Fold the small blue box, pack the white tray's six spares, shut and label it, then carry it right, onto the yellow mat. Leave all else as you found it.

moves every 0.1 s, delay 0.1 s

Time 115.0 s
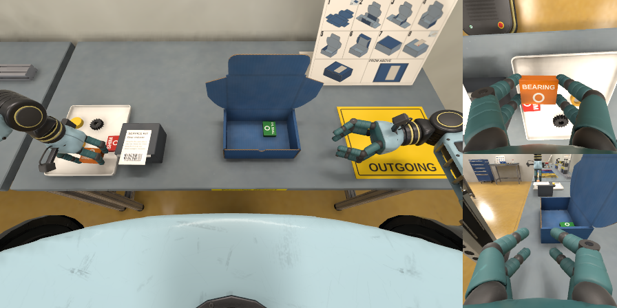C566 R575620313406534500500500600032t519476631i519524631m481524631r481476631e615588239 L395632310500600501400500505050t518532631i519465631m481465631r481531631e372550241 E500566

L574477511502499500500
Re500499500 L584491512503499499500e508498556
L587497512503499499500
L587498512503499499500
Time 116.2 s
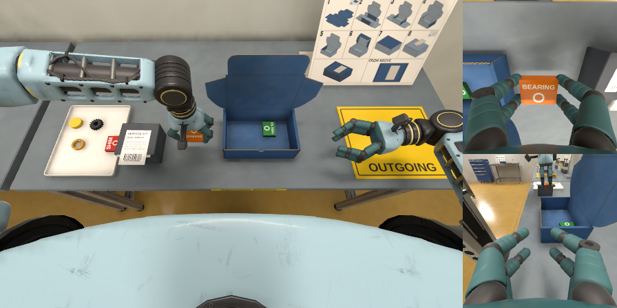C566 R575621313406534500500500600032t519476631i519524631m481524631r481476631e615588238 L476623322498600509400498501050t518532631i519465631m481465631r481531631e405550299 E500566

L582502528504499498500
L570501527
L554500523503499498500
L532499514
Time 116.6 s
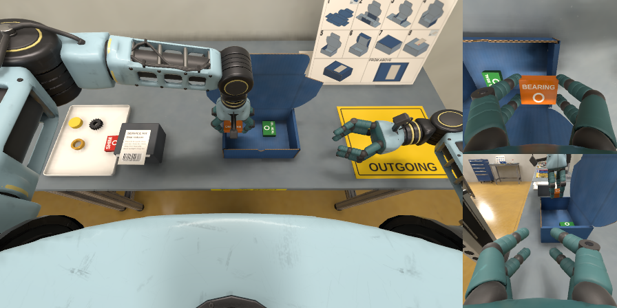C566 R575620313406534500500500600032t519476631i519524631m481524631r481476631e614588238 L503624331498599512400498500050t518532631i519465631m481465631r481531631e431552308 E500566

hold
L504499502
hold
hold
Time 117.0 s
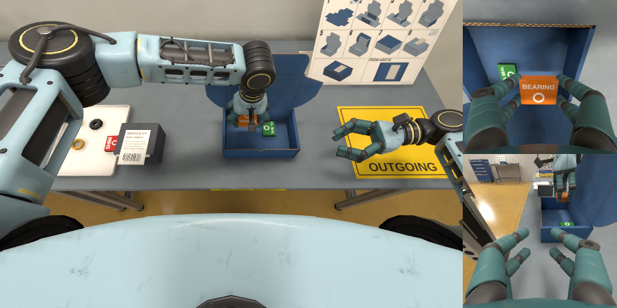C566 R575620313406534500500500600032t519476631i519524631m481524631r481476631e614588238 L511624335499599514400500499050t518532631i519465631m481465631r481531631e439554309 E500566

hold
hold
hold
L498499499
hold
